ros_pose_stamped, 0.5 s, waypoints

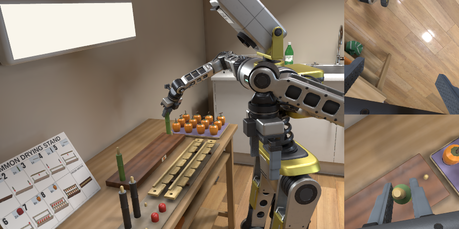R 389 -578 965, 36 -44 -82, -78 -62 0, 25. L 220 400 1131, 0 0 -100, 0 100 0, 110. Base. Camera 477 1035 1489, -7 -95 -31, -99 10 -9
right_pose: {position: {x: 0.3887, y: -0.5776, z: 0.9650}, orientation: {x: 0.859, y: -0.415, z: 0.269, w: 0.129}}
right_gripper: {position: 0.0253}
left_pose: {position: {x: 0.2198, y: 0.4001, z: 1.1314}, orientation: {x: 0.000, y: 1.000, z: 0.000, w: 0.000}}
left_gripper: {position: 0.1100}
base: {forward: 0.0000, left: 0.0000, turn_left: 0.000}

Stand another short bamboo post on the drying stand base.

right_pose: {position: {x: 0.3835, y: -0.5959, z: 0.9643}, orientation: {x: 0.854, y: -0.425, z: 0.268, w: 0.133}}
right_gripper: {position: 0.0014}
left_pose: {position: {x: 0.2198, y: 0.4002, z: 1.1314}, orientation: {x: 0.000, y: 1.000, z: 0.000, w: 0.000}}
base: {forward: -0.0001, left: 0.0000, turn_left: 0.000}
